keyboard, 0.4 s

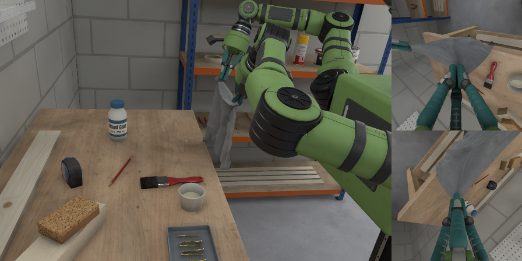R 112 303 1063, -30 87 -40, 8 -40 -91, 4. L 139 304 861, -15 81 57, 57 54 -62, 4. Camera 538, 3 43 90, 100 -7 0

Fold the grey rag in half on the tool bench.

R> a20 f56 s4 i1 e1 j1 z2 L> a20 f54 s3 k1 q1 l1 x4
